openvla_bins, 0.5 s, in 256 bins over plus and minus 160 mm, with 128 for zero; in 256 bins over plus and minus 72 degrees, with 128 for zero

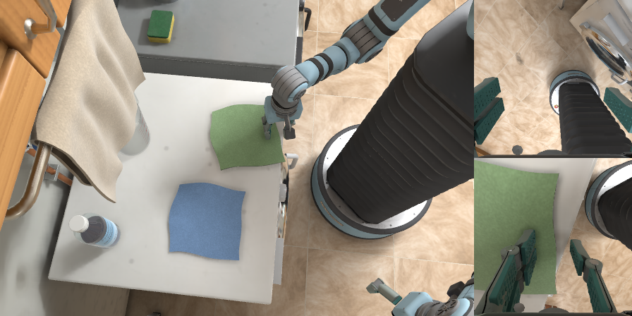R 110 -80 1021, -1 34 94, 99 -14 6, 45. L 295 294 694, 1 32 95, -63 -73 26, 120. Camera 963, -1 -33 -95

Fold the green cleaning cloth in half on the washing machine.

151 115 141 120 88 132 95 128 128 128 128 128 128 255
